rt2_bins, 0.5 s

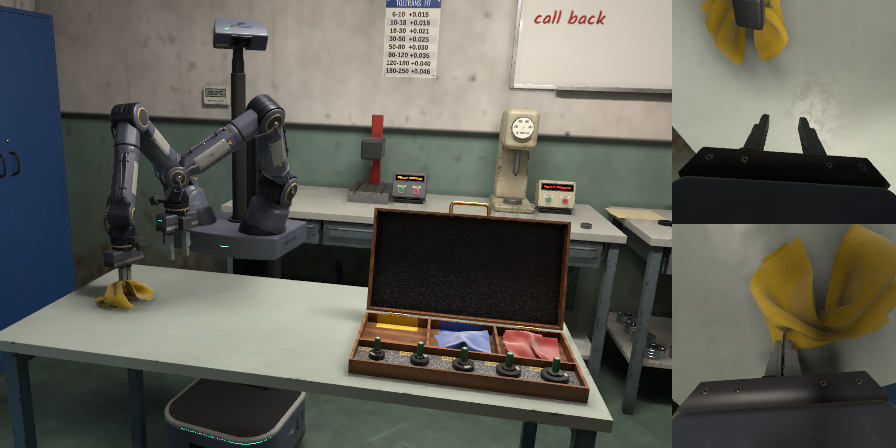R 461 -119 16, 0 1 -100, 99 -16 0, 2. L 475 88 153, 0 0 -100, -96 27 0, 41. Base. Camera 1759 1027 636, -91 -33 -24, -35 94 3

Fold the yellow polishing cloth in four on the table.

0 124 128 148 128 128 124 254 128 128 128 128 128 128 159 128 128 128
